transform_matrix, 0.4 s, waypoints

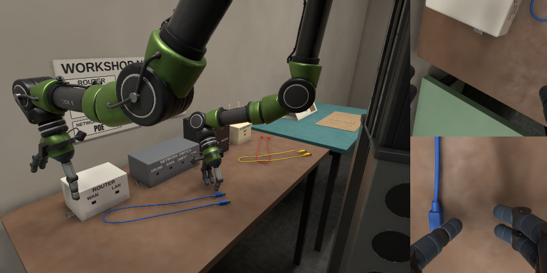R 357 -173 28, -4 -3 -100, 81 -59 -1, 33, tips 0 -26 146, 12 24 147, -12 24 147. L 640 222 176, 34 0 -94, -94 0 -34, 126, tips 0 75 145, 12 -74 147, -12 -74 147. Base. Camera 27 560 514, 42 -84 -35, -90 -44 0
right matrix: 0.589 0.807 -0.038 0.357 0.807 -0.590 -0.034 -0.173 -0.050 -0.011 -0.999 0.028; gripper: 0.033; thumb: 0.000 -0.026 0.146; index: 0.012 0.024 0.147; middle: -0.012 0.024 0.147
left matrix: 0.000 -0.940 0.341 0.640 -1.000 -0.001 -0.002 0.222 0.002 -0.341 -0.940 0.176; gripper: 0.126; thumb: 0.000 0.075 0.145; index: 0.012 -0.074 0.147; middle: -0.012 -0.074 0.147
base: 0.000 0.000 0.000

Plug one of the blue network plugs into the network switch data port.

right matrix: 0.589 0.808 -0.037 0.346 0.807 -0.590 -0.034 -0.160 -0.050 -0.010 -0.999 0.030; gripper: 0.032; index: 0.012 0.023 0.146; middle: -0.012 0.023 0.146
left matrix: 0.000 -0.940 0.340 0.640 -1.000 -0.001 -0.001 0.222 0.001 -0.340 -0.940 0.175
